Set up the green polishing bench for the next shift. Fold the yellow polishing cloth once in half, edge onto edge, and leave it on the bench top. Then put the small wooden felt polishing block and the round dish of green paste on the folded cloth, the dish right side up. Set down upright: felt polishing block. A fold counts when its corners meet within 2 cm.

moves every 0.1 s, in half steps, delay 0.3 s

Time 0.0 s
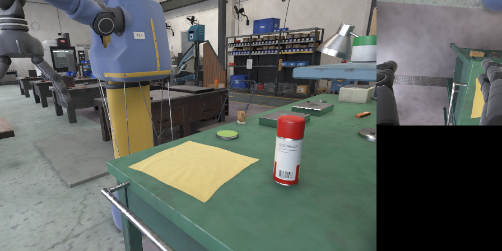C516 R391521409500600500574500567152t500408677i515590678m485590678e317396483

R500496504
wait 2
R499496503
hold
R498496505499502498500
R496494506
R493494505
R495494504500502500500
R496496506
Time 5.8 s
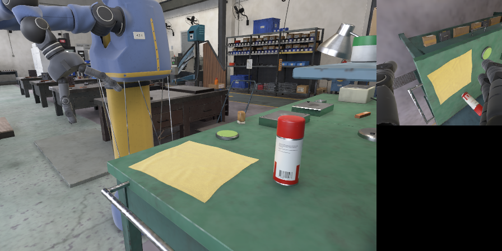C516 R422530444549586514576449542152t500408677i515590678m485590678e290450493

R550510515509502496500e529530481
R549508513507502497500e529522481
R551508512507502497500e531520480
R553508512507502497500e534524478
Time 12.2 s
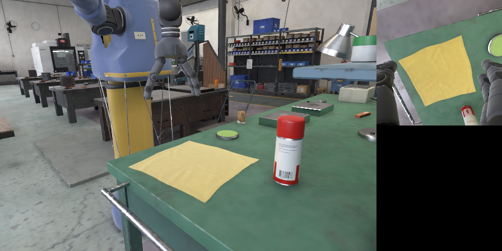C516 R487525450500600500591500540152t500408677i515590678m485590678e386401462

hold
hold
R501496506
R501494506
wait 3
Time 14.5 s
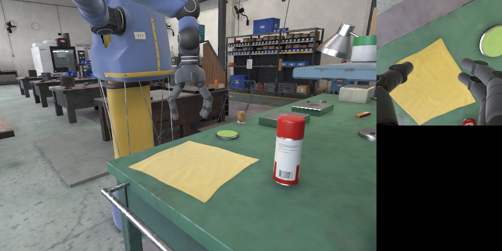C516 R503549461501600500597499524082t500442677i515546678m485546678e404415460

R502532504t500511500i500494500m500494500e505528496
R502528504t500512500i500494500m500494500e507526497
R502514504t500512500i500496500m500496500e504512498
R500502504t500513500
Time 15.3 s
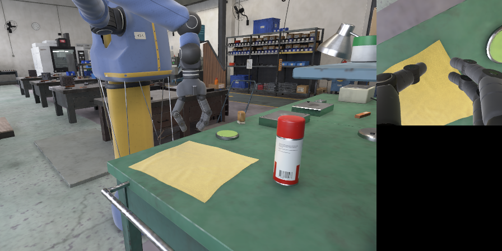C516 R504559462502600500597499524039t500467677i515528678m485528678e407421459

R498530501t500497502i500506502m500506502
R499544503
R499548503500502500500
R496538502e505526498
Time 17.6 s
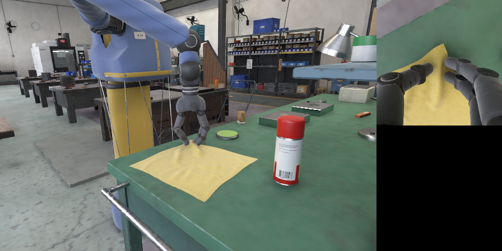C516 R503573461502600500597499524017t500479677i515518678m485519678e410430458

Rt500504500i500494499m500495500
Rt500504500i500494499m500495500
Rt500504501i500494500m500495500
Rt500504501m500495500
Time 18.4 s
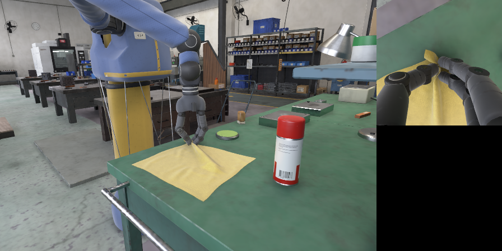C516 R503573461502600500597498524000t500489677i515507679m485508678e410430458

Rt500512494i500489495m500490495
Rt500516493i500486494m500487494
Rm500488495
hold
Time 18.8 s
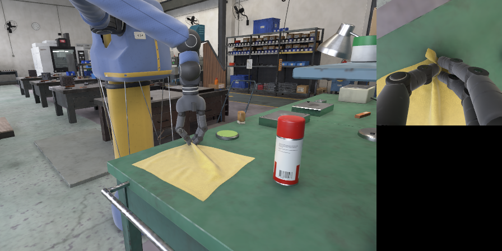C516 R503573461502600500597498524000t500490676i515506678m485507678e410430458

hold
R499482498500496500500
R501460493501492502500
R500434485499490503500t500515493e493460503
R495418478499486503500e492448506
R483416472499478503500
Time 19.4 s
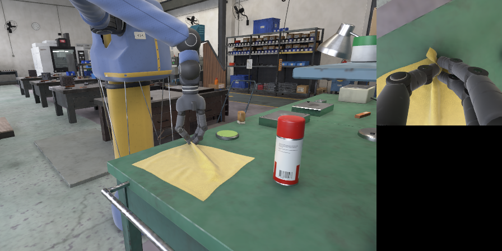C516 R503570460501600500596499526000t500490677i515506679m485507678e409428458

R472424466499472503500
R463432460500470500500
R459436457500468500500e449476498
R457444456501466502500e448492497
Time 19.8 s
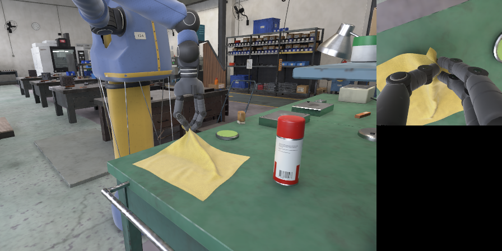C516 R499554454500600499591500541000t500490677i515506679m485507678e403416459

R456452454501466502500
R457462456501464502500
R459474457498464501500
R461500456498464501500
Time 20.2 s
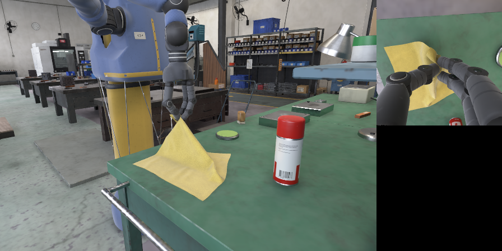C516 R490542444501600500578499562000t500490677i515506679m485507678e391412459

R460524454498464501500e476538491
R458540455501464502500e475548489
R459546457500466500500e482536493
R470534467498472501500e489522496
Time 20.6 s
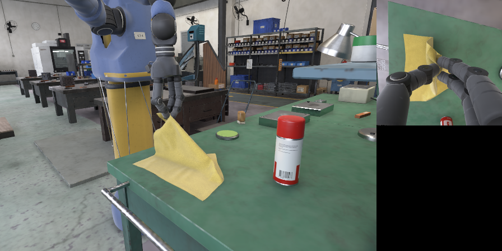C516 R481542434501600500559500581000t500490677i515506679m485507678e384412459

R478522479498480501500e489524496
R490508491e494522496
hold
hold
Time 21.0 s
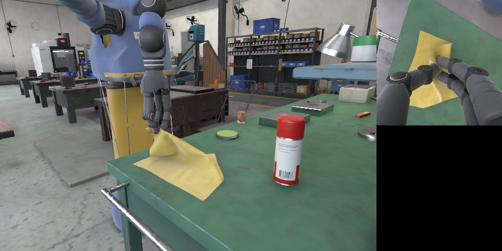C516 R474550426500600500540500592000t500490677i515506679m485507678e380418458

hold
hold
R492512497
R483528492500498500500
R475540487
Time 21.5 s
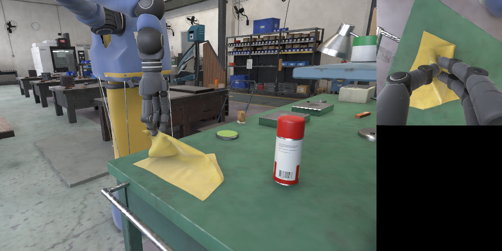C516 R474551426500600500540500592000t500490677i515506679m485507678e380419458

R474544485e487542495
R475544487e482550495
R479540487e485546496
R485534491
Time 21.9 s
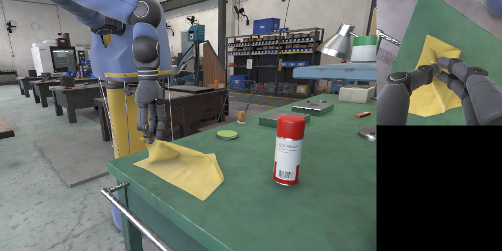C516 R469559423500600500539500592000t500490677i515506679m485507678e377424457

R489530494
R491528495
R493524494
R495514498
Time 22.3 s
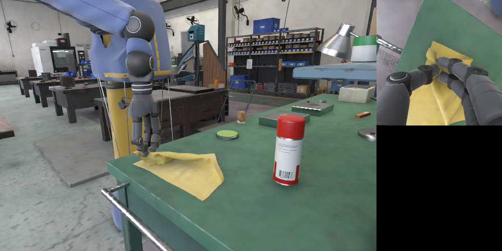C516 R465567420500600500539500592000t500490677i515506679m485507678e375431456

hold
hold
hold
hold
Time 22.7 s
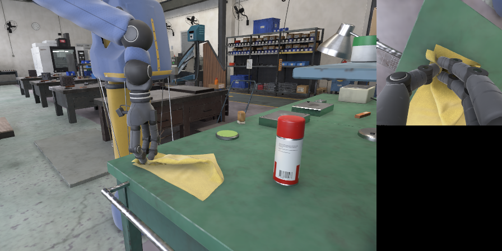C516 R464571419500600500539500592000t500490677i515506679m485507678e375434456

R500498509
R498498516
R498498521
R497496519
R499496513
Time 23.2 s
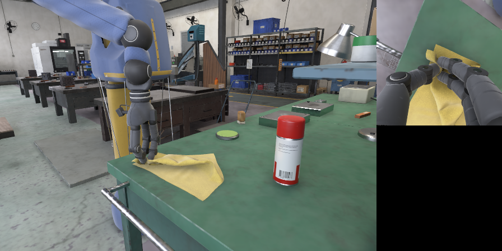C516 R464572420500600500539500592000t500490677i515506679m485507678e375434456

hold
hold
hold
Rt500513494i500489495m500490495
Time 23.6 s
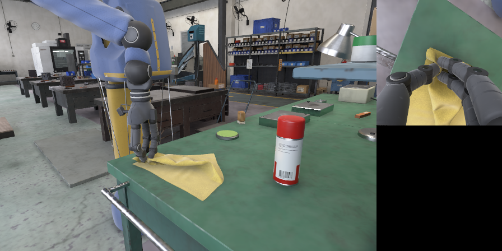C516 R464571423500600500539500592000t500490677i515506679m485507678e374434456

Rt500503497i500500497m500500498
Rt500491499i500512499m500511499
Rt500487500i500515499m500514500
Rt500486502i500516501m500514501
Rt500493501i500508501m500508501
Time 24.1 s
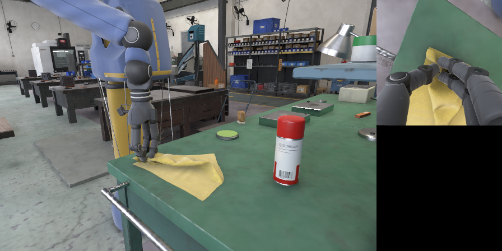C516 R464572423500600500539500592000t500489675i515508677m485509677e374434456

Rm500503500
hold
hold
hold
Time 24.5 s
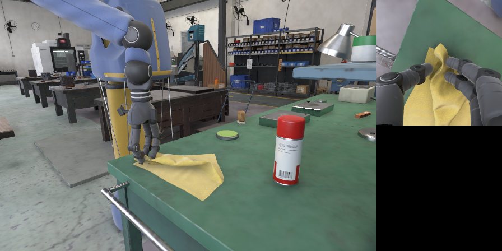C516 R464572422500600500539500592023t500477677i515522678m485522678e374434456

hold
Rt500505500i500495500m500496500
hold
Rt500505500i500495500m500496500
Rt500505500i500495500m500496500
Rt500505500i500495500m500496500
Rt500505500i500495500m500496500
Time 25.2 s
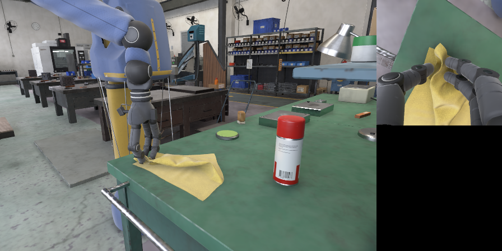C516 R464572423500600500539500592015t500481676i515518678m485519678e374434456

Rt500505500i500495500m500496500
Rt500505500i500495500m500496500
Rt500505500i500495500m500496500
Rt500505500i500494500m500496500
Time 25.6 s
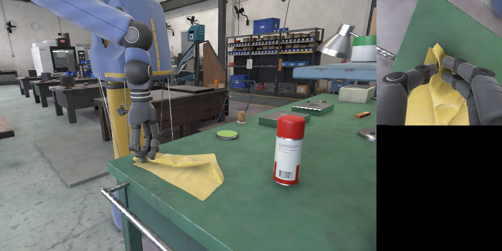C516 R464572423500600500539500592005t500486676i515513678m485514678e374434456

Rt500505500i500494500m500496500
Rt500505500i500494499m500495500
Rt500502499m500495500
Ri500496498m500494500
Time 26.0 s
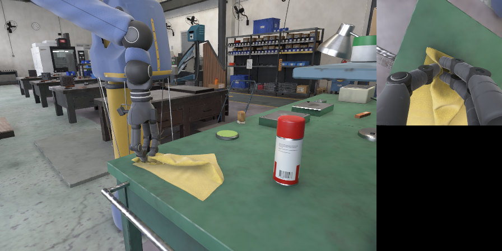C516 R464572423500600500539500592000t500491677i515509680m485510678e374434456

Rt500505498i500494498m500497499
Rt500512496i500491496m500494497
Rt500517493i500487494m500491495
Rt500519491i500484493m500488494
hold
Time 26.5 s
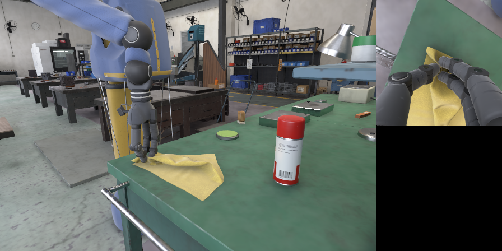C516 R464572423500600500539500592000t500491678i515508680m485508679e374434456

hold
R499498494
R498498486
R498496481
R498496481
R498496490
hold
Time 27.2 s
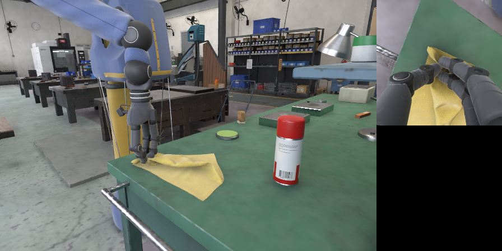C516 R464572420500600500539500592000t500492678i515508680m485508679e375434456

hold
hold
R501496502t500515492i500487493m500491495
Rt500503496i500497496m500500497
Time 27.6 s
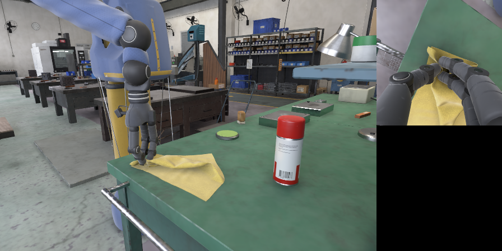C516 R463572418500600500539500592000t500492678i515508680m485508679e375434456

Rt500490498i500509498m500510499
Rt500485499i500513499m500513500
Rt500484500i500514500m500513501
Rt500492501i500508501m500507501
hold
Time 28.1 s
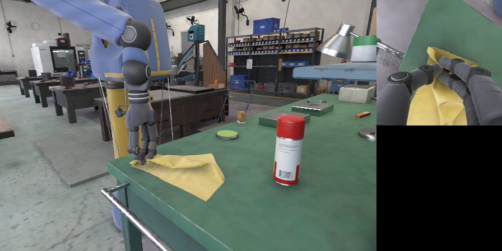C516 R463572418500600500539500592001t500488676i515511677m485512677e375434456

hold
Rt500501500
Ri500499500
hold
hold
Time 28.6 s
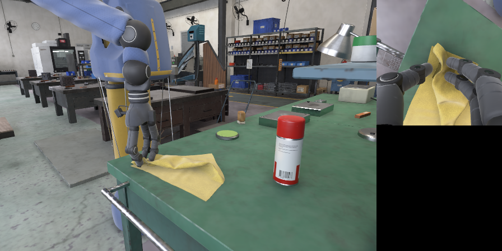C516 R463572418500600500539500592022t500477676i515522678m485521678e375434456

R500476504t500493500i500506500m500507500e498488501
R500454504i500507500e496478502
R502432504e495474502
R506424504500500500500t500498500e497468503
R522426506500498500500
R540440511500492500500
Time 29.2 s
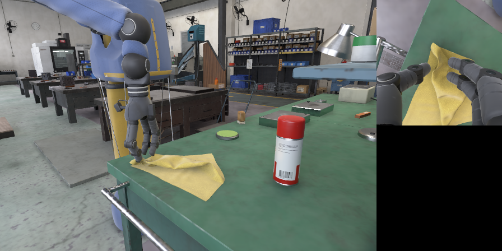C516 R463564418500600500539500592034t500471677i515527678m485528678e373429457

R563464518501480502500
R579484520501470502500
R594496524501468502500
R599502526500468500500e602502503
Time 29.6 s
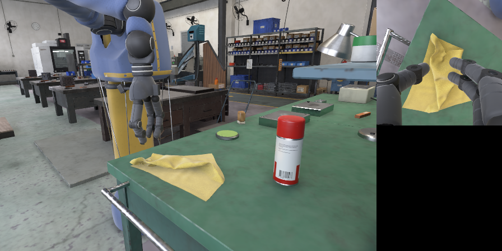C516 R471551420501600500532500595036t500470677i515528678m485528678e378423457

R602502527500466500500e602500508
R602502527502466499500e603504511
R602502527502468499500e605508515
R598502525499470498500e599510518
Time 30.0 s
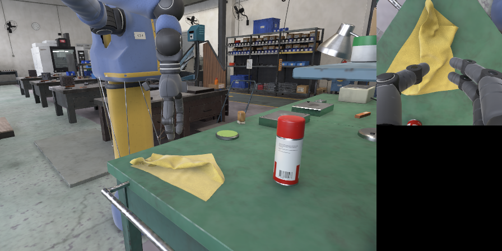C516 R492552424500600501508499600036t500470677i515528678m485528678e398422458

R577502521499476498500e582510517
R553500516499482498500
R526498508499490498500
R507496506
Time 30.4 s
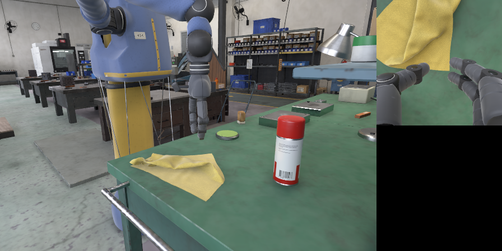C516 R512554428500600502486498599036t500470677i515528678m485528678e418422461

hold
hold
R501512502
R503530503
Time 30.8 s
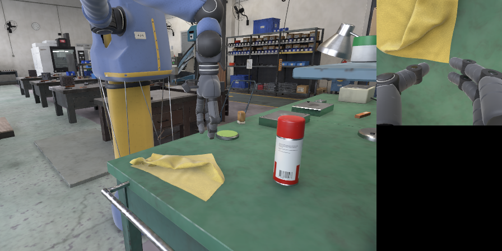C516 R516554429500600502482498598036t500470677i515528678m485528678e421423462

R502544504
R501550502
R499552503
R500550504500498500500
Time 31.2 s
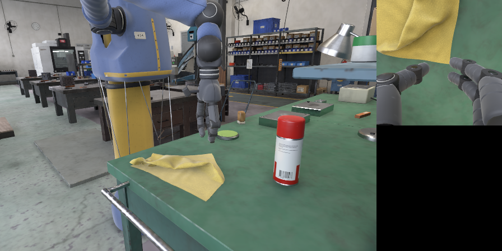C516 R516560429500600502482498598036t500470677i515528678m485528678e423427462

R501536502
R501524502
R500516504
R500512504
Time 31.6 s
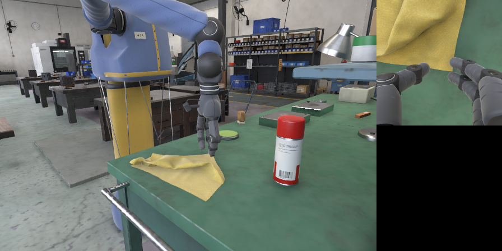C516 R516570429500600503481497598036t500470677i515528678m485528678e425433462

R499506503
hold
hold
R502500499t500503500i500495500m500496500
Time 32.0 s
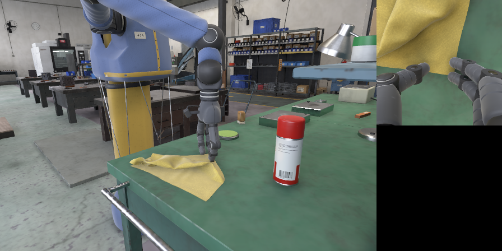C516 R516573429500600502481498598035t500471676i515528678m485528678e425435462

R502500495t500504500i500494500m500495500
R501500493t500504501m500495500
R501500493t500504501i500494500m500495500
R501500493t500504501i500494500m500495500
R501500493t500504501i500494500m500495500
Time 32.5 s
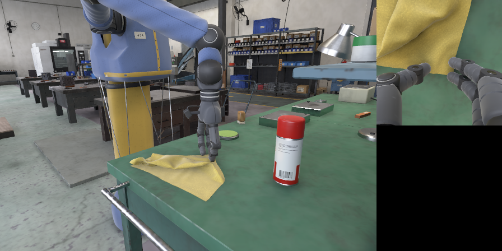C516 R517573428500600502481498598028t500474676i515524678m485525678e426436462

R500500491t500504501i500494500m500495500
R500500491t500504501i500494500m500495500
R500500496t500504501i500494500m500495500
R500500500t500504501i500494500m500495500
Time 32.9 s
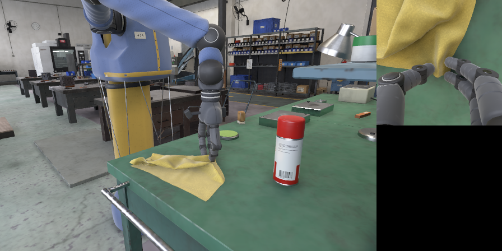C516 R517573426500600502481498598014t500482676i515518678m485519678e427436462

Rt500504500i500494500m500495500
Rt500505500i500494500m500495500
Rt500505500i500494500m500495500
R499500503t500504500i500494500m500495500
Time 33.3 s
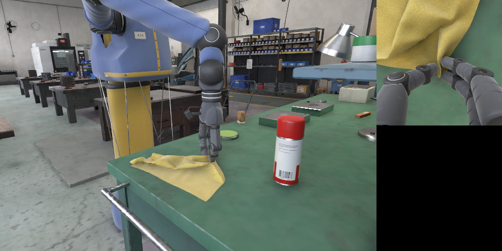C516 R517573424500600502481498598002t500488677i515511678m485514678e428436462

Rt500501500m500494500
Ri500498498m500494499
R498500501500502500500t500505498i500494498m500496498
R499486492499506498500t500511495i500490496m500493496e500498500
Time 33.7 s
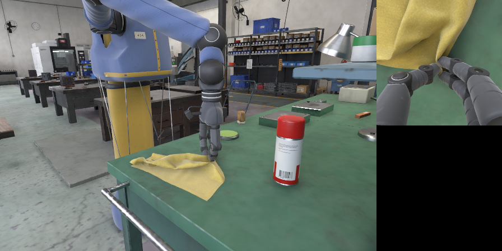C516 R517573424500600502481498598000t500491677i515507680m485509679e428436462

R496468482498512496500t500516493i500486494m500489494e496492500
R495450474498518496500t500517492i500485493m500488494e488486497
R496442471498520495500e490484498
R496446467498522495500e488492497
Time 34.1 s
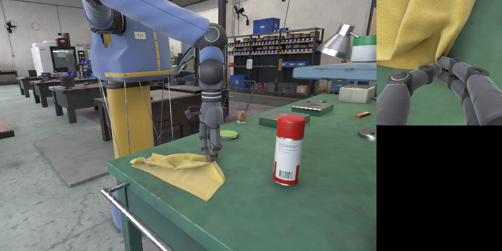C516 R517572423501600502484498599000t500491677i515507679m485508678e426435462

R495456463498524495500e488498497
R491464456498530495500
R490466452497534493500
R489470450497534493500
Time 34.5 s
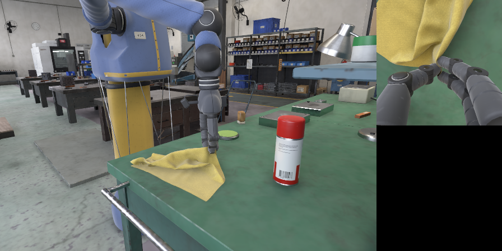C516 R516561415505600500499500600000t500491677i515507679m485507678e421431461

R488474448496534491500
R486484447496536491500
R487494445496536491500
R485504441495534493500
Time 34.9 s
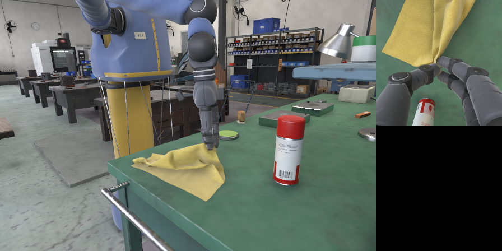C516 R514555404509599496524501597000t500491677i515506679m485507678e416431460

R486510443495532493500
R487508455497526493500
R490506472498518495500
R496500486497510497500
